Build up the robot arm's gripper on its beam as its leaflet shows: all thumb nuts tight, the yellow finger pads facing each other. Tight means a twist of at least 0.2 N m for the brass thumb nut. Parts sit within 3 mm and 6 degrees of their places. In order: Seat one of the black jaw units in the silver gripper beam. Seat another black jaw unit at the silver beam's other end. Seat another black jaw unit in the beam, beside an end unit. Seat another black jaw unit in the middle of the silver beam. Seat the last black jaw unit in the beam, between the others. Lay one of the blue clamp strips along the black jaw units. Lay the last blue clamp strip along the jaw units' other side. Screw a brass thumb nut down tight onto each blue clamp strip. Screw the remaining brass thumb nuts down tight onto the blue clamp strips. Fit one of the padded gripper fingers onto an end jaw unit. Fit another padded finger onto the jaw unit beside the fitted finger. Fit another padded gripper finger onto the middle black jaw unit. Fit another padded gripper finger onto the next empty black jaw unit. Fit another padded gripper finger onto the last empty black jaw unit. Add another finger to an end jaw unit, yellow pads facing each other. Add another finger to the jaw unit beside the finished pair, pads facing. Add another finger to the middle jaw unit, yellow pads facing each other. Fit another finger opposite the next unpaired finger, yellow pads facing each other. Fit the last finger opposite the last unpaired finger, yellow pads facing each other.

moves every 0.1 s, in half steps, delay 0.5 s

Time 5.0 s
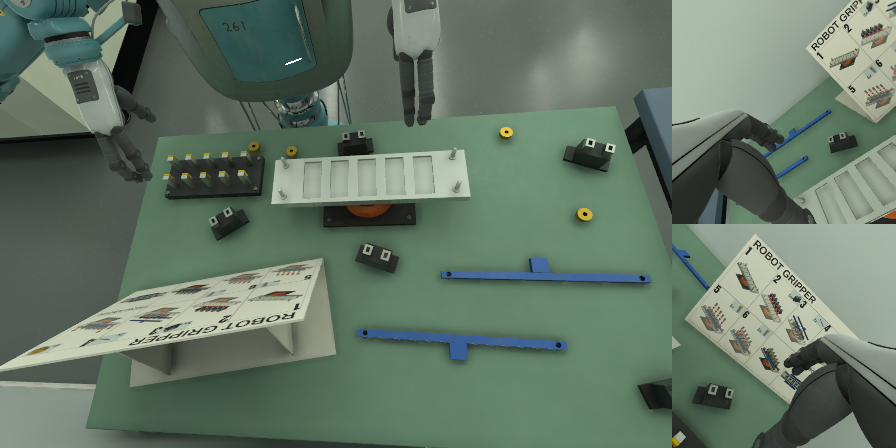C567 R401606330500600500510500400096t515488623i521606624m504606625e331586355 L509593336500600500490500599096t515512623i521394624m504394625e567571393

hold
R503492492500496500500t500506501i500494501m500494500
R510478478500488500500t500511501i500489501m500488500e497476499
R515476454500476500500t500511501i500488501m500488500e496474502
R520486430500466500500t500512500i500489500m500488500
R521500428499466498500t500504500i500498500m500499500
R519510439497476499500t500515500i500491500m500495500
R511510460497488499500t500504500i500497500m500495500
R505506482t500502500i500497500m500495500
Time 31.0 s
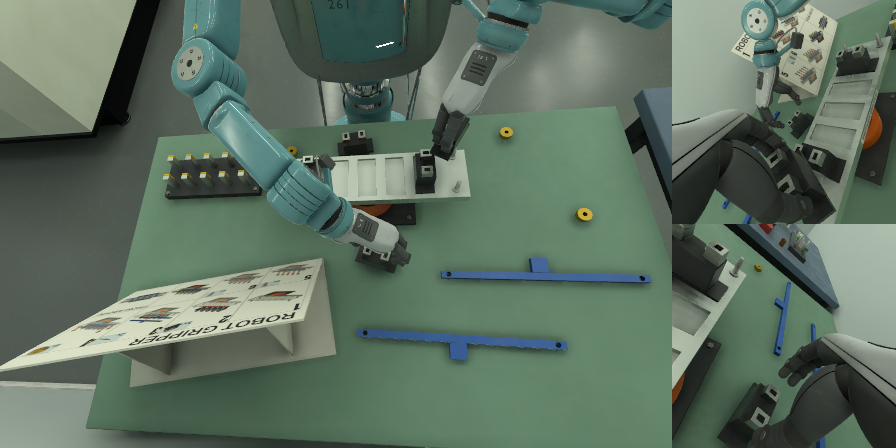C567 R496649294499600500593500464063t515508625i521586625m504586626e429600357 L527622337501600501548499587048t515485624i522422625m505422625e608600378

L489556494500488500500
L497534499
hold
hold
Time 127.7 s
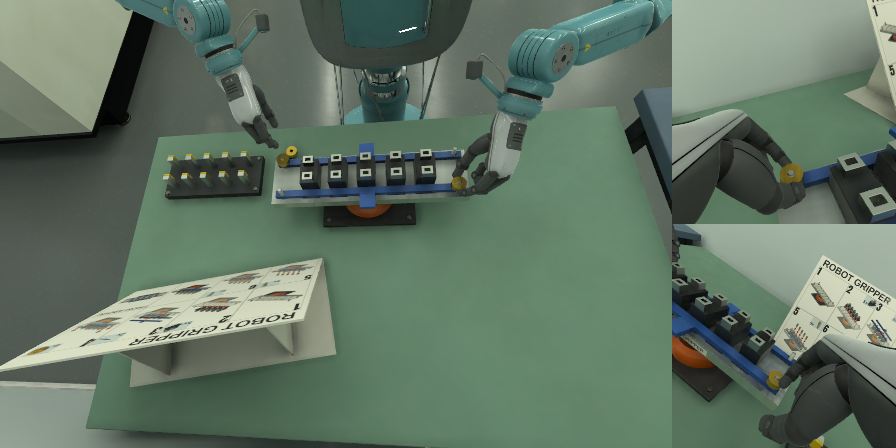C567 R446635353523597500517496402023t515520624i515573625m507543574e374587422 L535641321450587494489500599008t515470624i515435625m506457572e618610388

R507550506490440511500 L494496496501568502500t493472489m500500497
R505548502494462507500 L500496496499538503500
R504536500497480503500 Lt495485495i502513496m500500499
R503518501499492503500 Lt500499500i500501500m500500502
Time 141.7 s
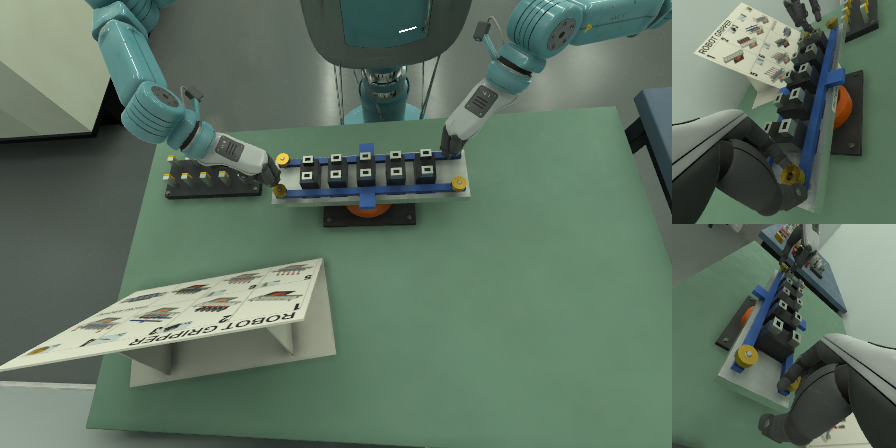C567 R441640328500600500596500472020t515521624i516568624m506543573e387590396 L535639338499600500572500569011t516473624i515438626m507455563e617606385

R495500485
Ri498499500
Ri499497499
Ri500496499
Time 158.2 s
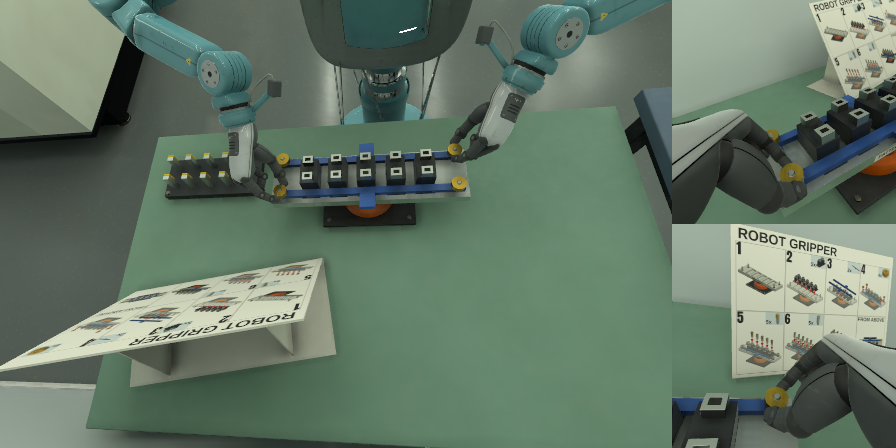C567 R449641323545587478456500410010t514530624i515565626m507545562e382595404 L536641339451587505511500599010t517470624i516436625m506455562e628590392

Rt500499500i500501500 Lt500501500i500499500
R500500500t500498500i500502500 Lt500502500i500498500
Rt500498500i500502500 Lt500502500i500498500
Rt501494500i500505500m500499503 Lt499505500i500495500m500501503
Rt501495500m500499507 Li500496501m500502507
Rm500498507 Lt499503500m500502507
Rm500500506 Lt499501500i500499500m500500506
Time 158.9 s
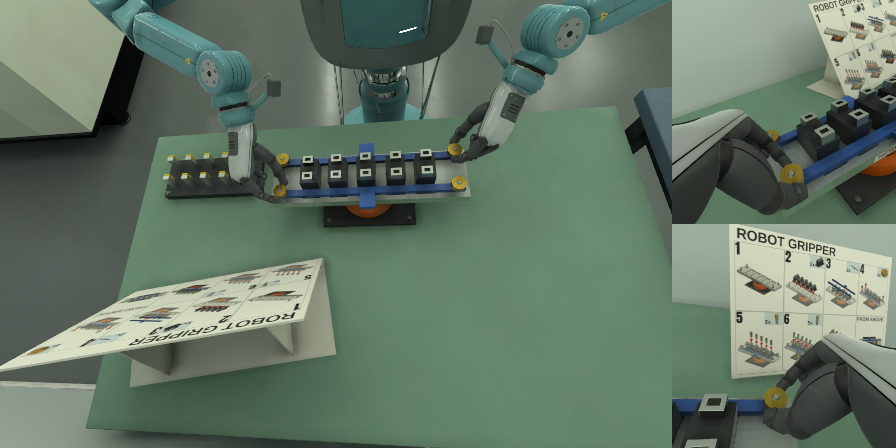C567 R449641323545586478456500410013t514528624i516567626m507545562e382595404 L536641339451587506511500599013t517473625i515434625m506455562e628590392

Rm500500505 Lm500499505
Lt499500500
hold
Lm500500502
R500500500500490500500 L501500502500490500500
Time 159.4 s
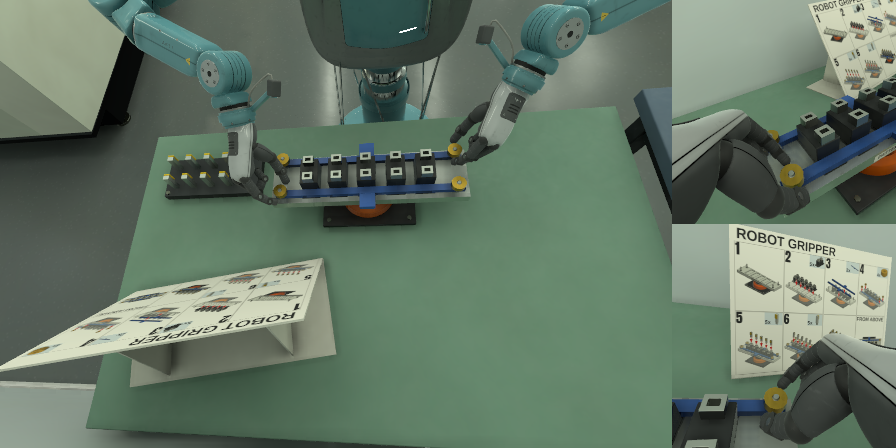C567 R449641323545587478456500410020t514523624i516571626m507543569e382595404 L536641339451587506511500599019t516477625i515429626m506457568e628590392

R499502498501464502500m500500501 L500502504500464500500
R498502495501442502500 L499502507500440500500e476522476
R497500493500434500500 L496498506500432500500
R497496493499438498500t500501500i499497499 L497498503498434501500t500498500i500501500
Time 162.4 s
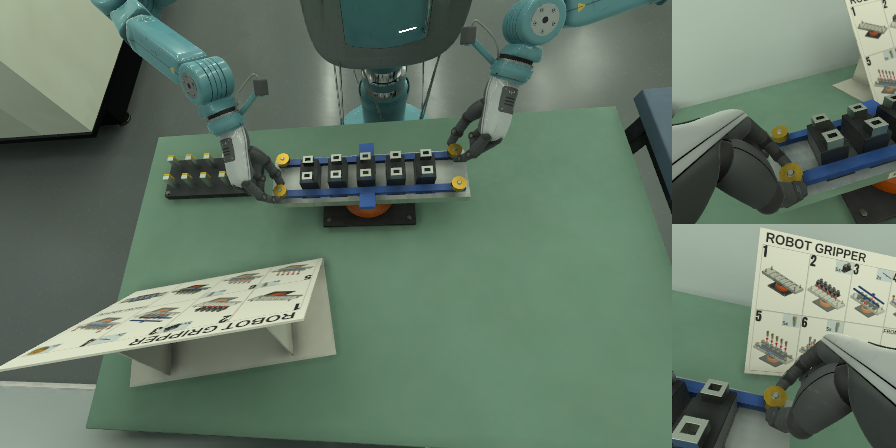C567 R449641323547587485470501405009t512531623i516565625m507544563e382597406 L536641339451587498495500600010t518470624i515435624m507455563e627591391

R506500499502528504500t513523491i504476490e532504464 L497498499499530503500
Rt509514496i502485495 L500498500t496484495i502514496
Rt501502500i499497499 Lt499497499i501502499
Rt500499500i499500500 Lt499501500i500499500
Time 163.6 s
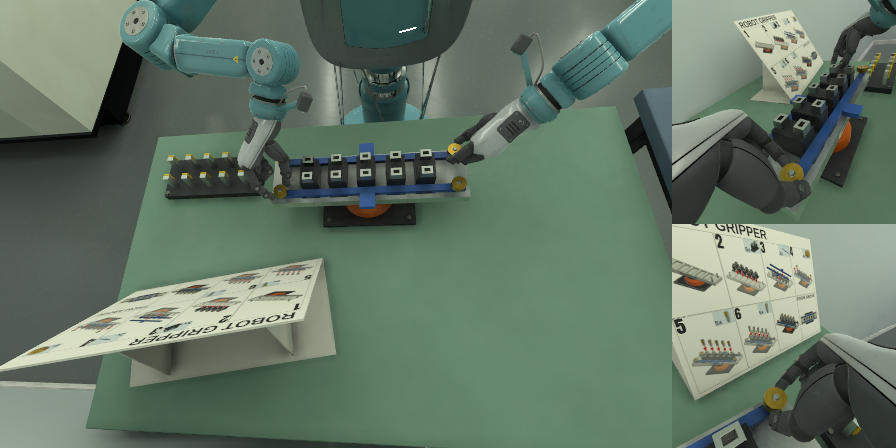C567 R449641324525588460416500446012t508529623i517567625m507545562e395604391 L536641338460587530560500580013t521472624i515433625m507455562e625587388

Rm500500502
Rm500500502 Lt499500500
hold
Rm500500502 Lm500500501
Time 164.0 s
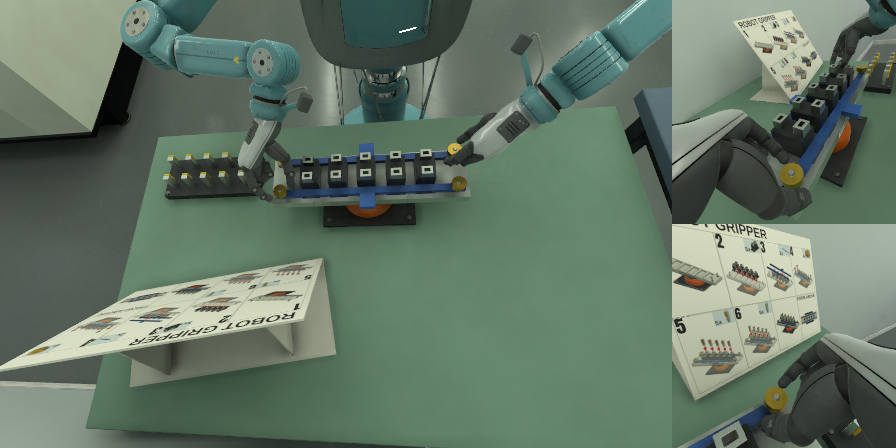C567 R449641323525588460416500446023t513521624i516573625m507544568e395604391 L536641338460587530560500580023t517479624i515426625m507456568e625588388

Rt501501500i500499500 L500500500500498500500t500498500i500502500
R497500499500482500500t501504500i500496500 L501500502501482497500t500497499i501505499
R497500497499460498500t501500500i500500501 L502500504501460497500t500499500i500502500
R495500498499446498500t500505499i500495499m500500499 L501500508500446500500e519504524
R495500498499438498500t501515497i502485496m500500497 L501500508500438500500e514534522
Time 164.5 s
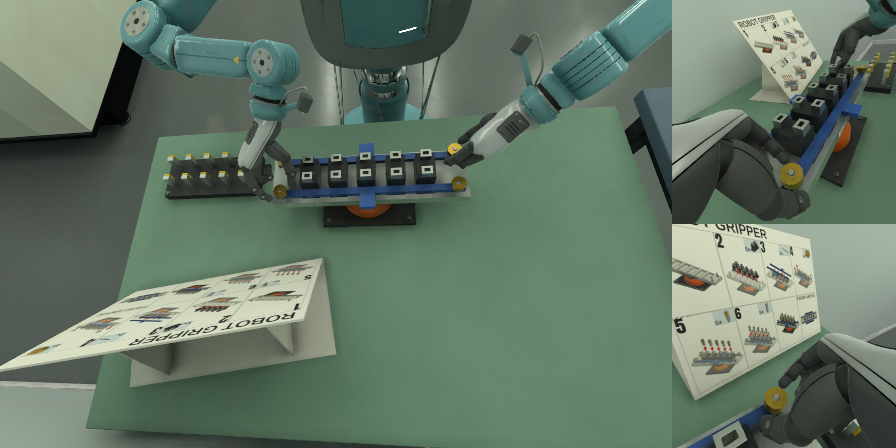C567 R449641323525588460416500446023t514520624i515573625m506543573e395604391 L536641338460587530560500580023t515480624i515426626m507456573e625588388

R497500497499432498500t500500501i499500500m500500501 L502500505500434500500e506540513
R496500495498428496500i499505501m500500501 L502498504498428501500t500499500
R496500495498426495500t499497501i500502501 L500498504498426501500i500503500
R496498495496448495500t501514497i502486497m500500498 L498498501498446501500t500495500i500506500
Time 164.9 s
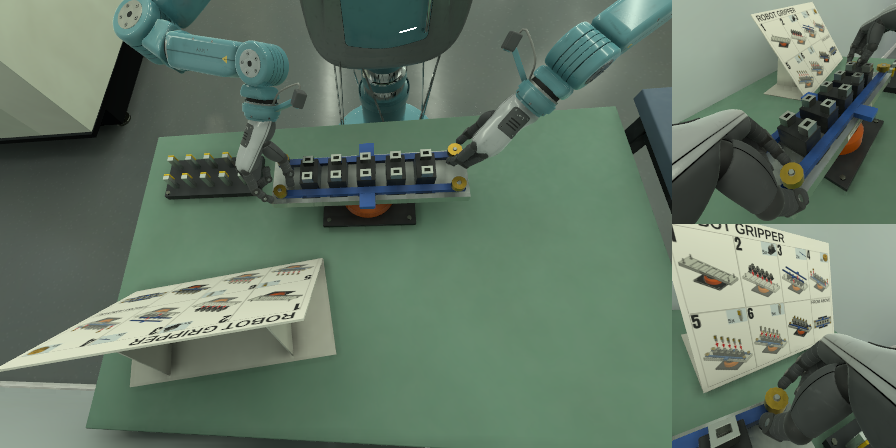C567 R449641323532588465426500432021t515522624i515572626m506544574e391603394 L536641338456587522544499590020t515478624i515429625m507456574e626586390

R498496495497478497500t502528491i504473491m500500497 L499500498498476501500i500506500
Rt499501500i499502500m500500501 Lt500496500i500507500
Rt500508498i500493498m500500501 Lt500496500i501507500
Rt502520493i502480493m500500498 Lt499499500i500502499
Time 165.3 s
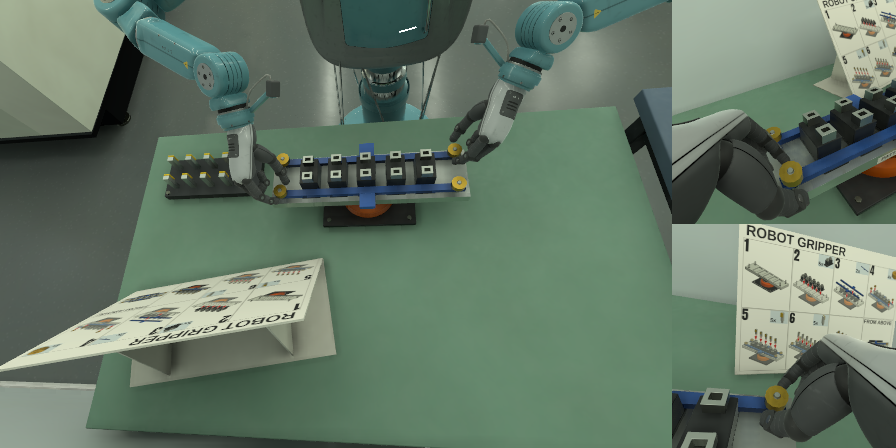C567 R449641323546588485467501406018t515524624i515570625m506543574e383598404 L536641339451587499498499600020t515478624i515429626m507456574e628592392

Rt504530487i505470487 Lt500491498i502513496m500500499
Rt504530488m500500497 Lt502478493i504524491m500500497
Ri505471488m500500497 Lt503468487i506534484
Rm500500497 Lm500500497
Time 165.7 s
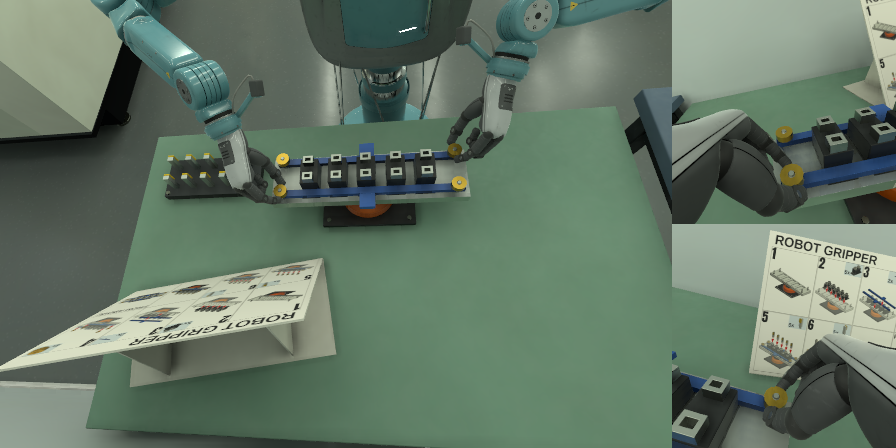C567 R449641323549587491483500401011t515529624i515566625m506543573e381596407 L536641339451587490481500598013t515474624i515434626m507456574e625596390

Rm500500497 Lt502468487i506534484m500500497
Lm500500497
Rt505530487m500500497 Lm500500497
hold
Lm500500497
R502500504500524500500i504471487m500501498 L500500500502526499500
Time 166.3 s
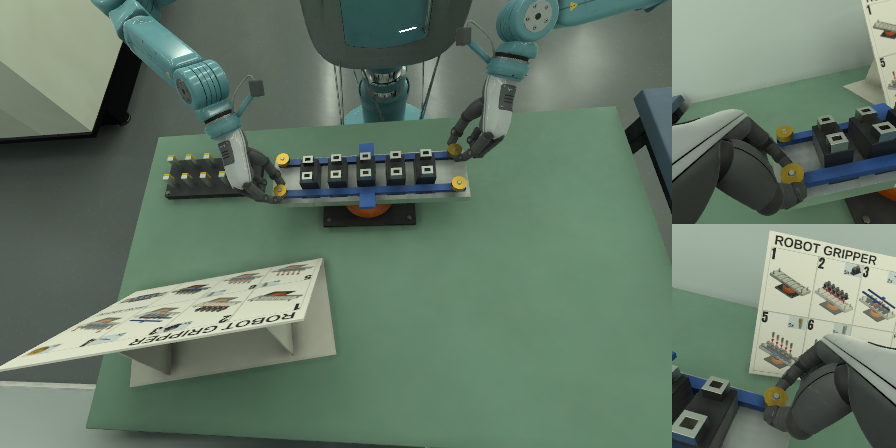C567 R449641323549587491483500402008t514531624i516564625m507543568e381596407 L536641339451587490481500598010t517471624i516437625m507456571e625596390

R503500507501556502500 L498500496502558499500m500500497
R505500507500570500500e520520471 L498500496501572502500
R502500505499570498500e528520459 L500500496501570502500e509460505
R502500505500566500500t511528489m500501500 L504500494500564500500t501470487m500499498
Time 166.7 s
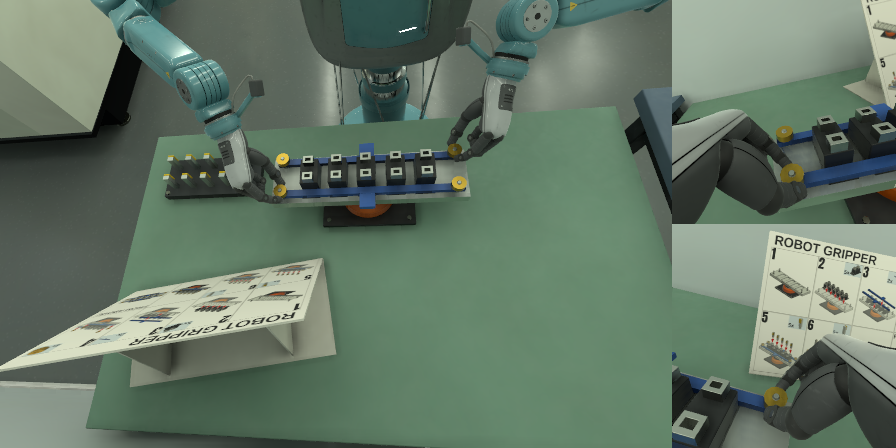C567 R449641323549587491483500402008t515531623i516564625m507544565e381596407 L536641339451587490480500598010t517471624i515437625m507456568e625596390

R503500503502562504500 L500500496500560500500
R509500500505560507500 L499500494500560500500
R508500499505546507500t514527489 L498498496501546502500
Rt514525490 L498498501501524502500t498472489i506532485
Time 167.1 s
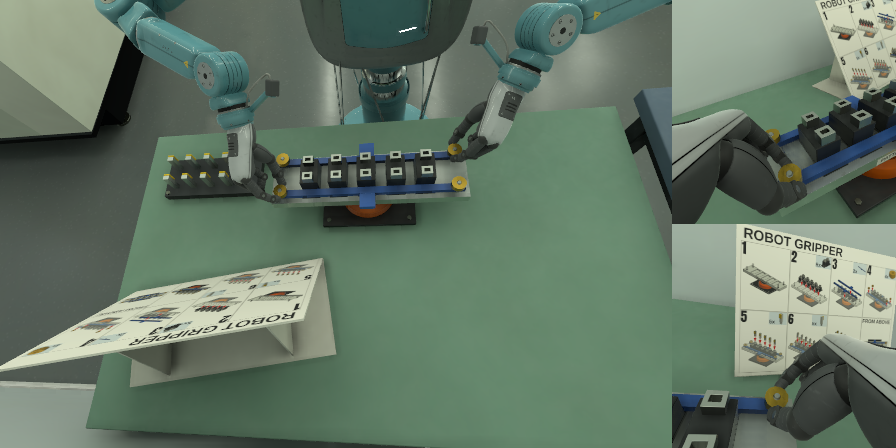C567 R449641323544587478454500411008t510532623i518565625m507544563e383599404 L535641339451587506512500599009t517470624i515437626m507456564e628592392

Rt509512497i501486495 L499496503501508502500t497485496i503516495
R504500498500502500500t502499500i499500500 Lt499500500i500499500
Rt502498500i500501500 Lt499501500i500499500
Ri500501500 Lt499501500i500499500
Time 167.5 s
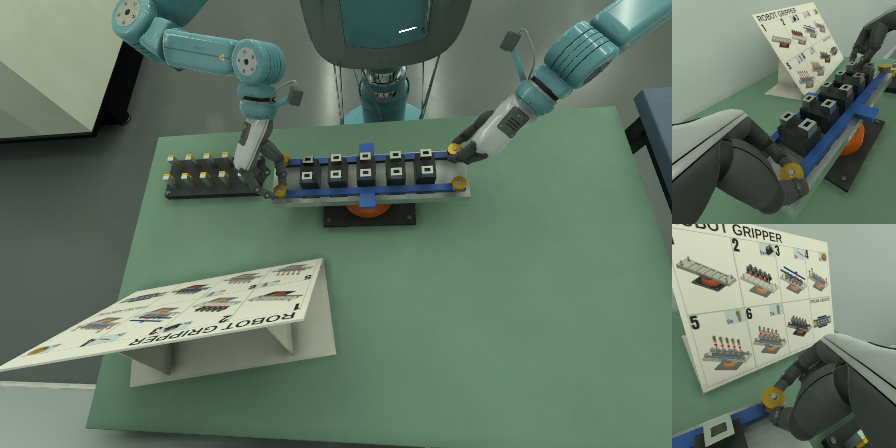C567 R449641324529588462420501440006t508534622i518563625m507545563e392604394 L536641338459587526553500585009t521470624i515437625m507455562e626588389

Rt502497501i500501500 Lt499502500i500499500
Rt502497501i500502500 Lt499503499i500498499
Rt505489502i499507500m500499504 Lt497508500i500492499m500501505
R500502500t508488502i498507500m500499506 Lt496506500i501492499m500501506
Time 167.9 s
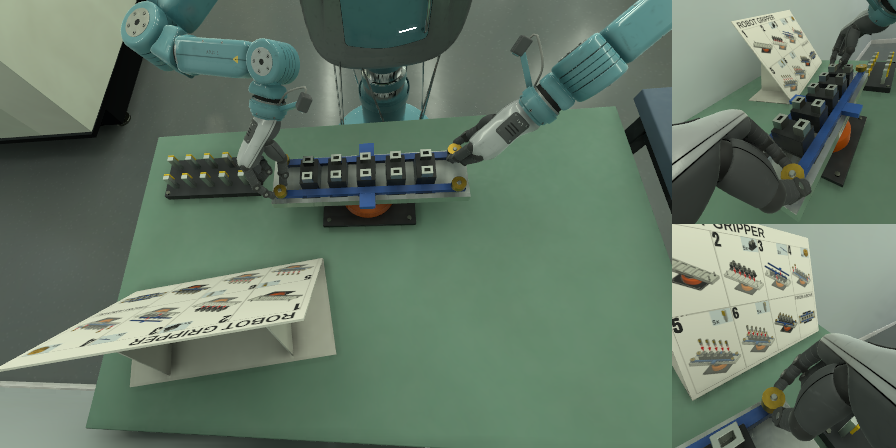C567 R449640324524589461415500448006t506534622i518565625m507545563e395605391 L536641338460587530561500579010t522471624i515436626m507455562e625589388

Rt506492502i498504500m500500506 Lt496504500i501495500m499500507
Rt503498501m500500506 Li500499500m499500506
Ri499500500m500499505 Lt498501500m500500505
Rt501501500 Li500501500m500500504
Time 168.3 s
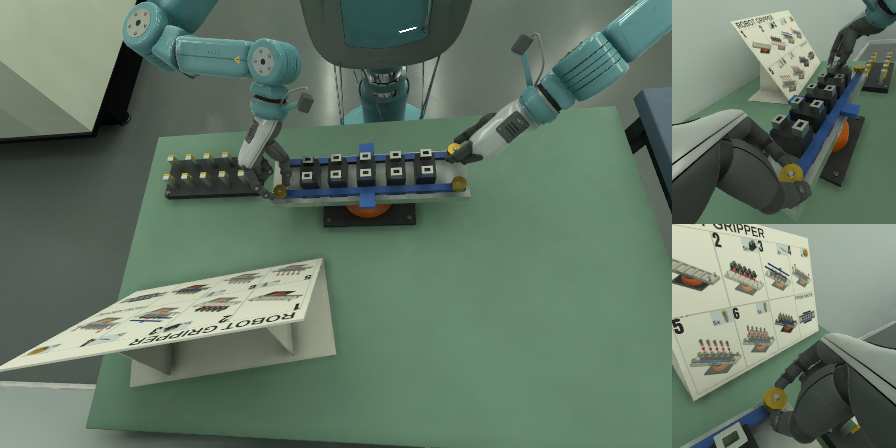C567 R449640324524589460415500448012t507530622i518568626m507545563e396605390 L536641338460587531561500579014t521473624i515433626m507455562e625589388

Rm500500502 Lm500500502
hold
hold
hold
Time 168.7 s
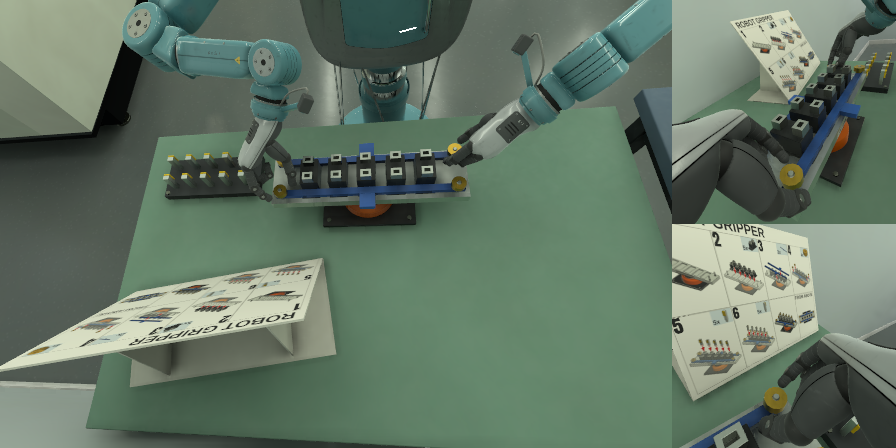C567 R449641324524589460415500448025t514519625i516574626m507545570e396605390 L536641338460587531561500579023t517479624i515426625m506456570e625589388

R499500498
R499496498 L500498500
R500490500 L500492500
R500478500 L500478500
R500468500500498500500t500504500i499497500 L502466499
R495464504501488502500t500506500i499494500 L512460493497502497500
R490466507502472505500i500494500e468468523 L525462482493506494500
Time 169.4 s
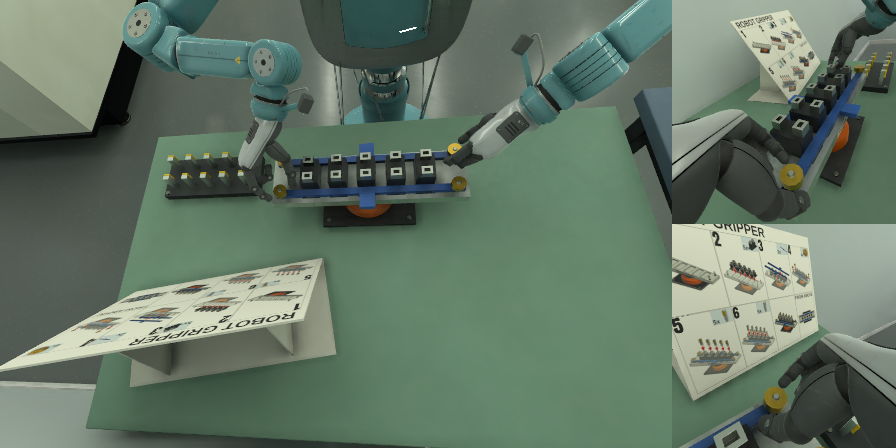C567 R449641324524589461415500448024t515520625i515574626m507544574e396605390 L536641338460587531561500579023t516480624i515426625m506456574e625589388

R484470509506450508500t501504499i501495499 L544462470484516488500
R483474510507432510500t501513497i502487497m500500498 L563464459474524481500
R481482513506422513500t500503499i500496499m500499500 L580472449467532475500
R482490514505418515500t501508498i501492498m500500498 L592480446463536470500
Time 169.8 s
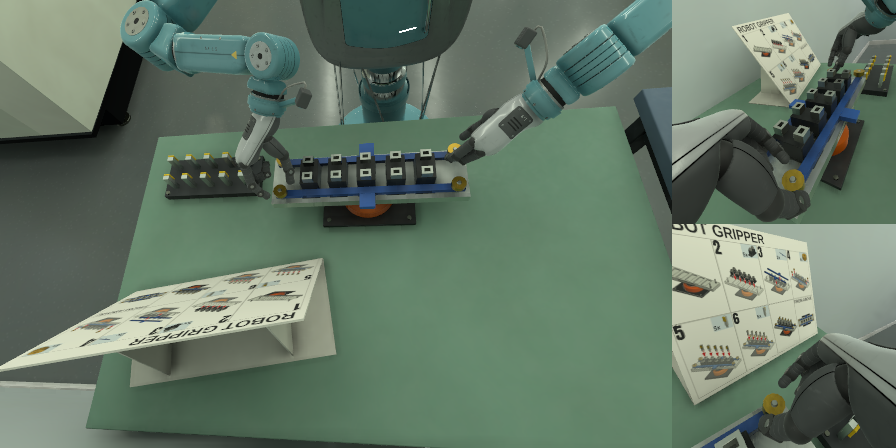C567 R449637323524589461415500448023t515521625i515573626m507544574e395603390 L536637338460587531561500579023t516480624i515426625m506456574e625587388

R480504513503416516500t499494502i499506502m500500501 L589488450467534469500
R479512512502416514500 L580494458472528471500
R475520513500416515500 L563498470480520480500e500490500
R475526513498416514500t500498500 L548498479488512488500
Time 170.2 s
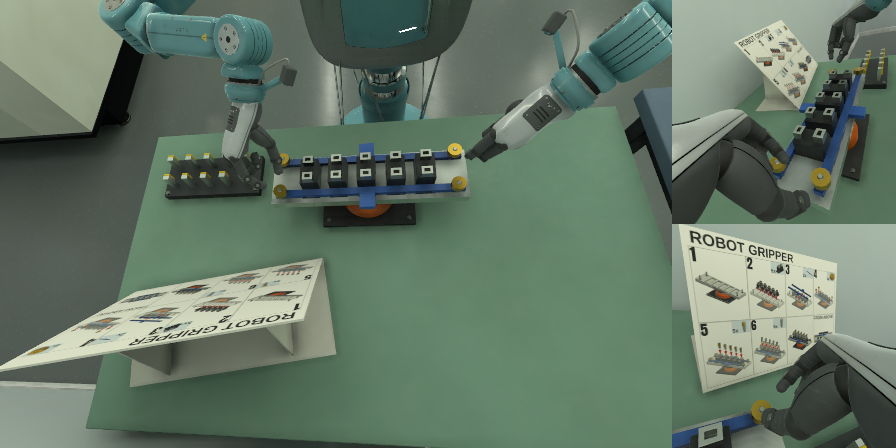C567 R447631326530591473436498423010t516529624i516564625m507544574e387597397 L545629332471593524569503572023t516480624i515426625m506456574e626584389

R474528516496416515500 L526498489495506493500
R472530517494416516500 L509500496
R469530518493416514500
R469530520491416515500
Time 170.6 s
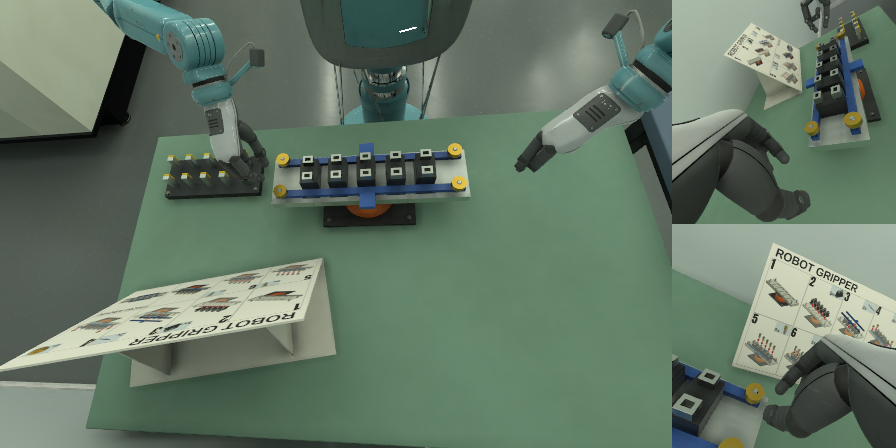C567 R443631329529595494490497401010t515529624i516564625m507544573e379592409 L564626322494600505585502553023t516480624i515426625m506456574e626583390

R468528521489416514500
R466530522488416512500e510508478
R468528521489420509500
R468524521489428509500
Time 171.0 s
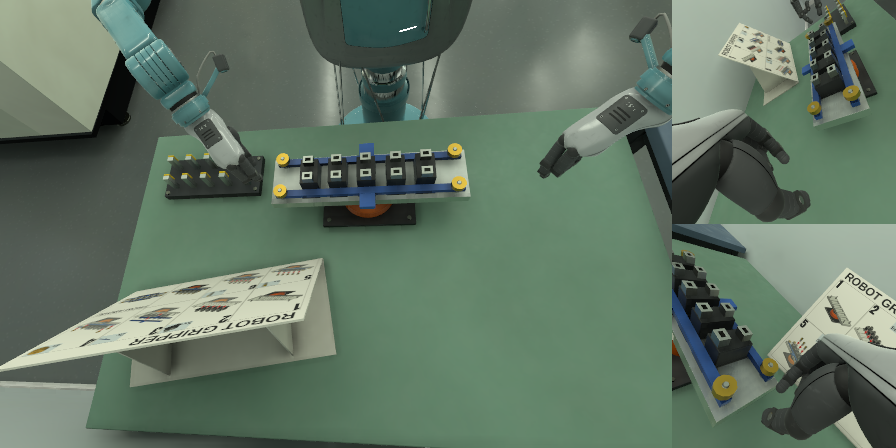C567 R437636333518598506549496413013t515527624i515566626m507544574e378592412 L571626318500600500588500548023t516480624i515426625m506456574e627582390

R471522519492444506500
R474518516495464502500
R484512509496482502500
hold
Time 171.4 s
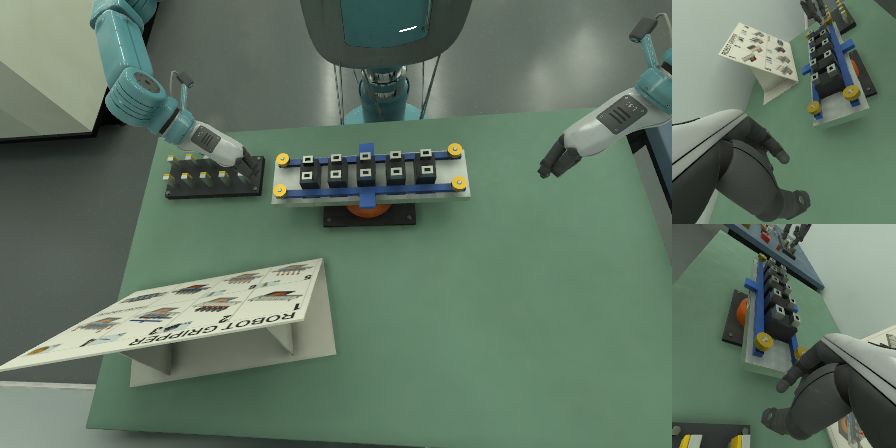C567 R430643337506600506590497456013t515527624i515566626m507544574e380594409 L571626319500600500588500548023t516480624i515426625m506456574e627582390

L500500500
hold
hold
R500514500
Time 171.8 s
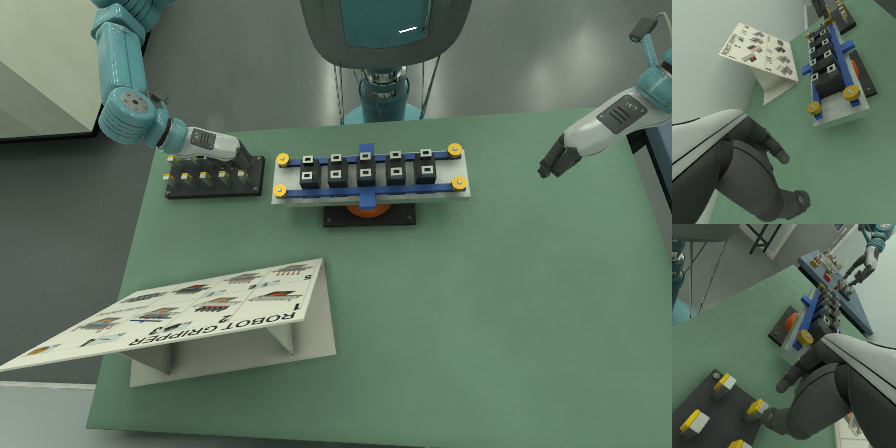C567 R423647341501600500600499495013t515527624i515566626m507544574e381596406 L571626319500600500588500548023t516480624i515426625m506456574e627582390

R500528500t500503500i500496500
R500534500t500505500i500494500
R500528500t500505500i500493500
R500518500t500504500i501493500
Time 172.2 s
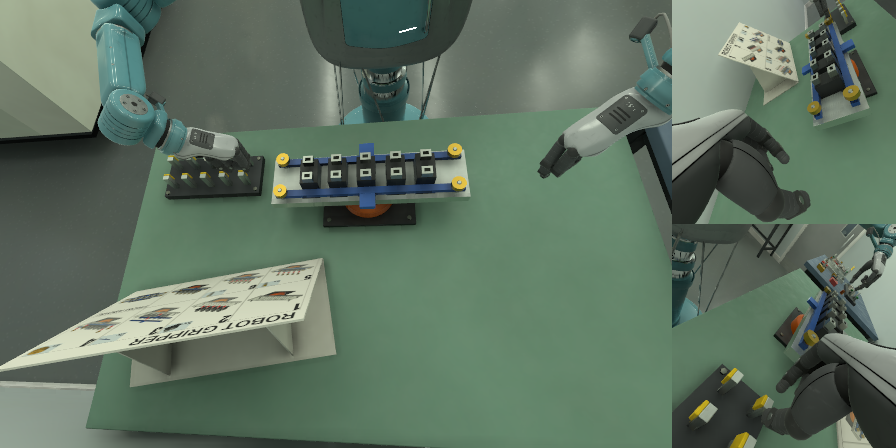C567 R423648341500600500600500498013t515527624i515566626m507544574e381596407 L571626319500600500588500548023t516480624i515426625m506456574e627582390

Rt500504500i501493500
Rt500501500i500497499
Rt500505498i501494497m500500499
R500494500t501509497i502490496m500500497
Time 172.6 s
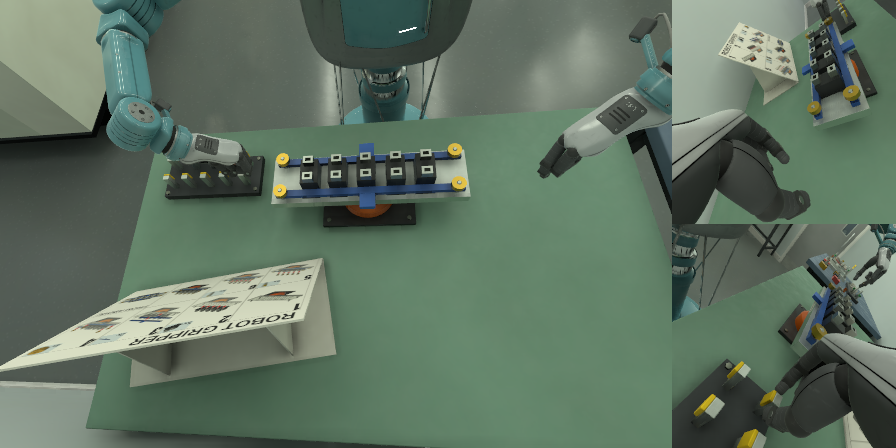C567 R423653341500600500600500498007t515531624i515562626m507544574e382598406 L571626318500600500588500548023t516480624i515426625m506456574e627582390

R500486500t501511496i502489496
R500472500m500500497
R502464499t501510497m500500497
R516458493m500500497
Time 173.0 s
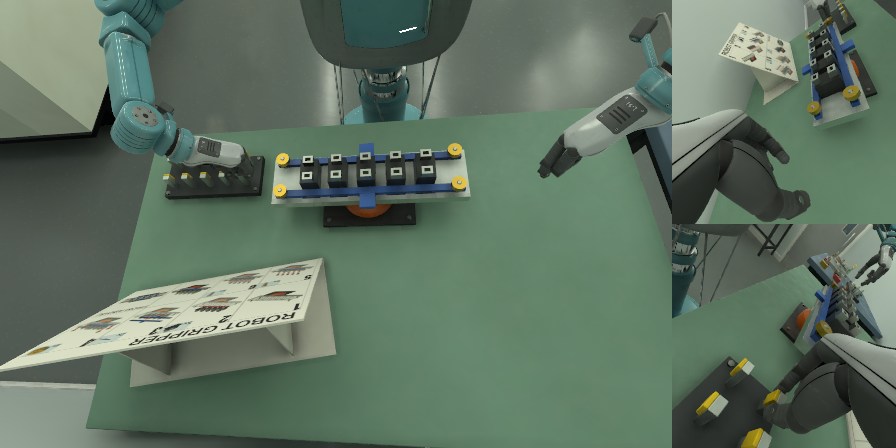C567 R423654341500600500600500498004t515532625i516558626m507544574e382599406 L571626319500600500588500548023t516480624i515426625m506456574e627582390

R536452487m500500497
R562440477e518482461
R583428470m500500497
R598420470
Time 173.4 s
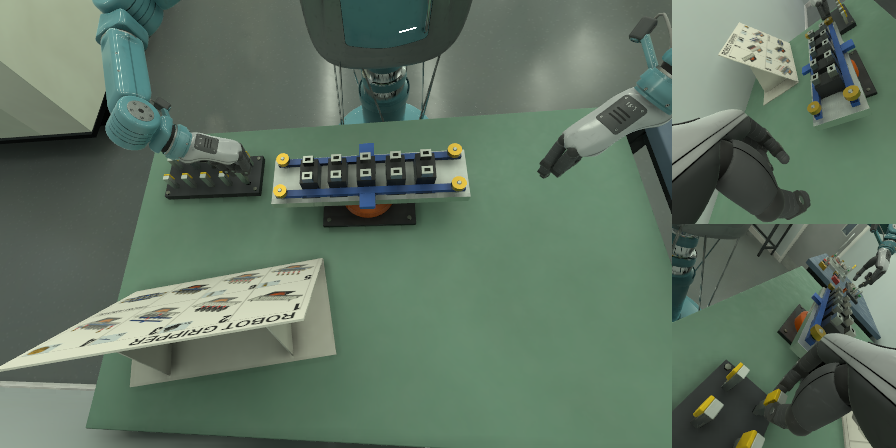C567 R423650341500600500600500498003t515533624i516557625m507544570e382598407 L571626319500600500588500548023t516480624i515426625m506456574e627582390

R604420474m500500497
R610424478
R615430482e553472437
R621446488m500501499e558472439
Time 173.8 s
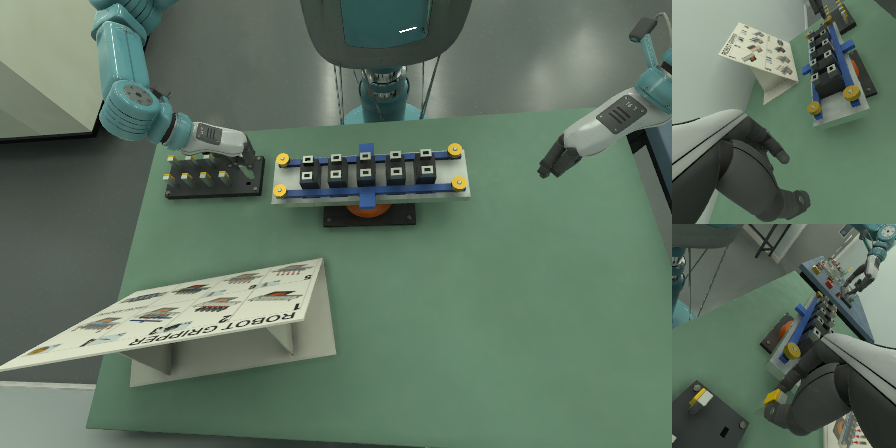C567 R432639338500600500600500498003t515533624i516557625m507544567e383595403 L571626319500600500588500548023t516480624i515426625m506456574e627582390

R629464491e566478442
R634480491
R635492489
R636502486
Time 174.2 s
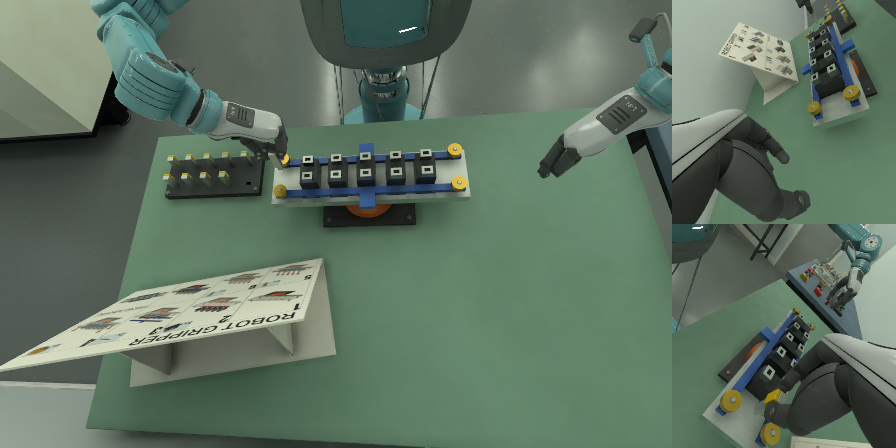C567 R454623333500600500600500498003t515533624i516557625m507544564e392591390 L571626319500600500588500548023t516480624i515426625m506456574e627582390

R635506484e598492455
R631510484499500498500e601492462
R619514483e601496471
R594520485e585500480
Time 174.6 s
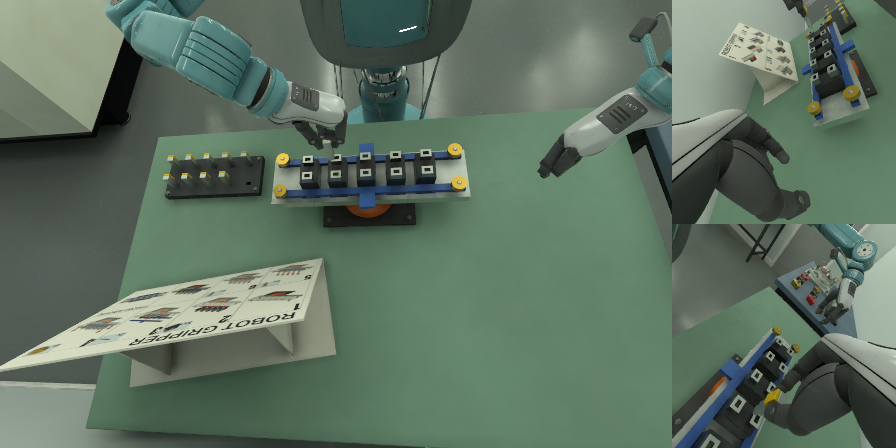C567 R481616331500600500600500498003t515533624i516557625m507545563e406586378 L571626319500600500588500548023t516480624i515426625m506456574e627582390

R563520490
R530512493
hold
R499502498
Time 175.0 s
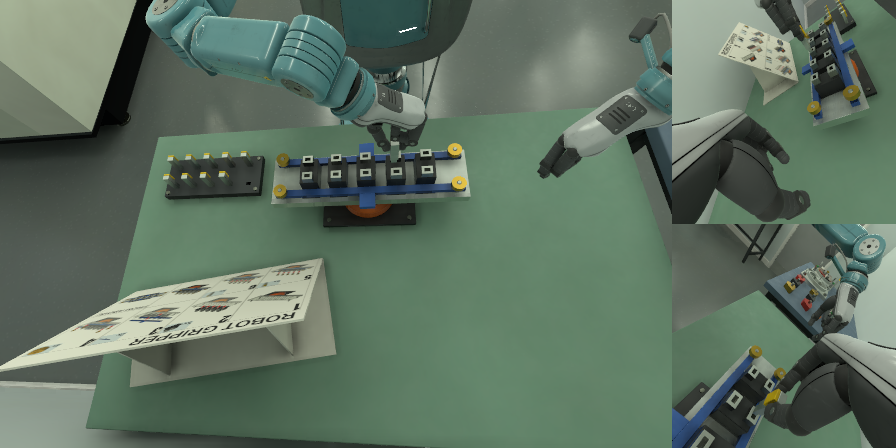C567 R509618328500600501600500498003t515533624i516557625m507545563e427585368 L571626319500600500588500548023t516480624i515426625m506456574e627582390

hold
hold
R500504500
R502508499t502510498
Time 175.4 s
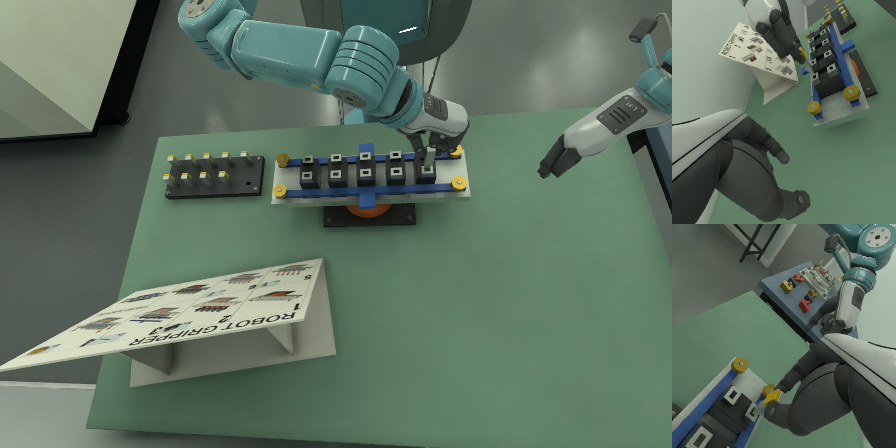C567 R520621326500600500600500498003t515533624i516557625m507545563e440585365 L571626318500600500588500548023t516480624i515426625m506456574e627582390

R502510499
R500510500
R501510502
R500512500
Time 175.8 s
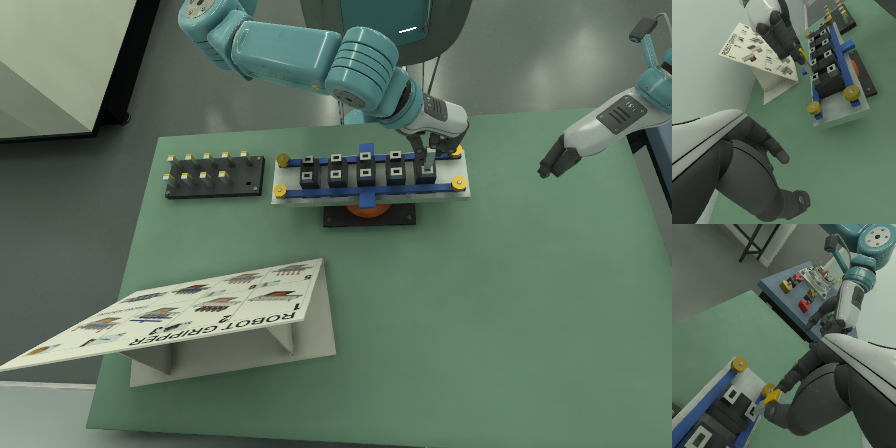C567 R520621326500600500600500498003t515533624i516557625m507545563e440585365 L571626319500600500588500548023t516480624i515426625m506456574e627582390

R500514500
R500516500
hold
hold
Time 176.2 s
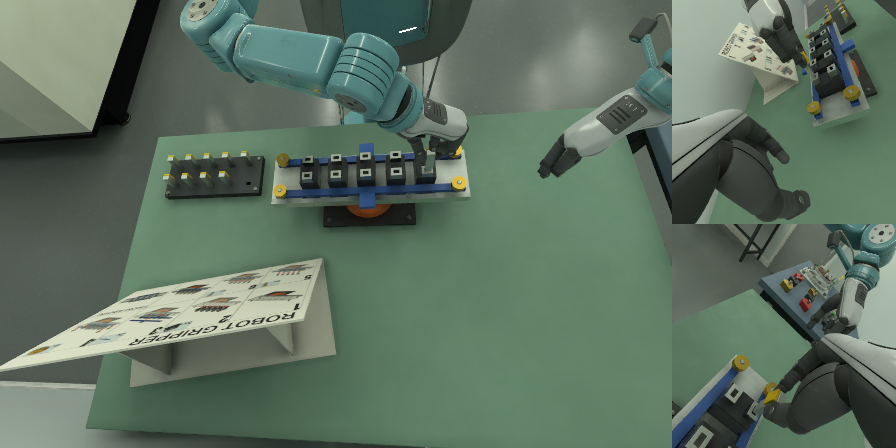C567 R521623326500600500600500498003t516533624i516557625m507545563e440586365 L571626319500600500588500548023t516480624i515426625m506456574e627582390

hold
R500494500
R500484500
R500486500
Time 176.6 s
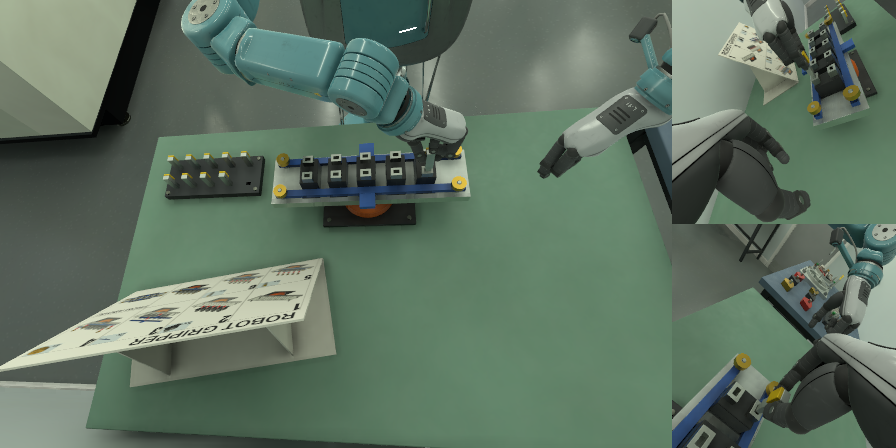C567 R521625326500600500600500498003t516533625i516557625m507545563e440587365 L571626319500600500588500548023t516480624i515426625m506456574e627582390

R500494500
hold
hold
R500502500
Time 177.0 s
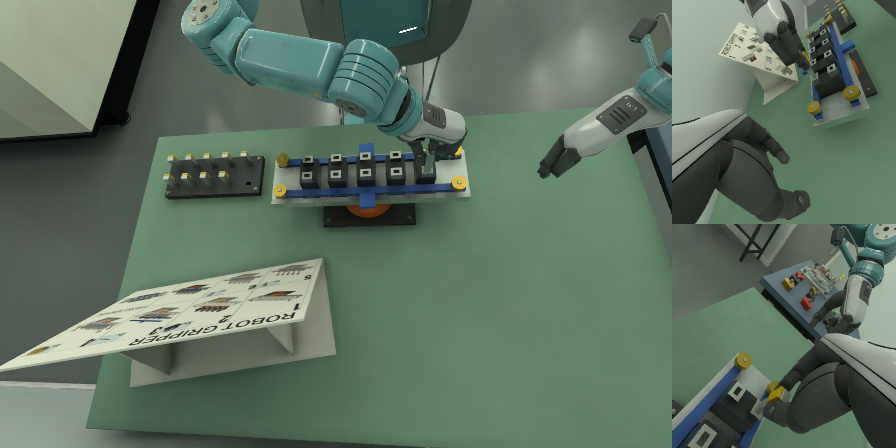C567 R521624326500600500600500498002t516534624i516556625m507545563e440588365 L571626318500600500588500548023t516480624i515426625m506456574e627582390

R500504500t501510497
R500508500
R500510500
R500510500
R500510500
R500512500
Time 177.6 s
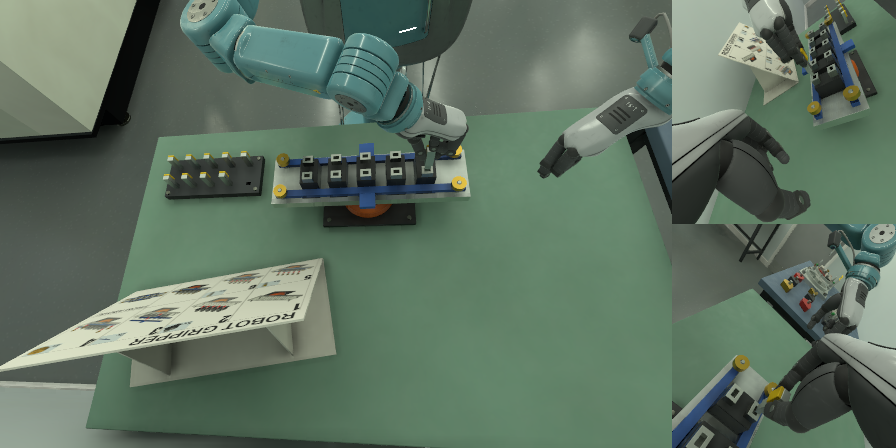C567 R521623326500600500600500498000t516535624i516555625m507545563e440587365 L571626319500600500588500548023t516480624i515426625m506456574e627582390

R500510500
hold
hold
R500500500
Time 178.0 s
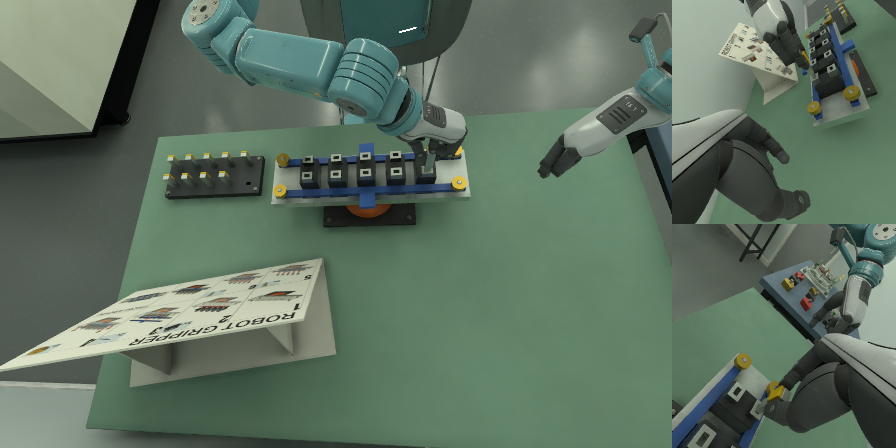C567 R521625326500600500600500498001t516535624i516556625m507545563e440588365 L571626319500600500588500548023t516480624i515426625m506456574e627582390

hold
hold
R500502500t500505499i501495499
R500504500t500499500i500500501
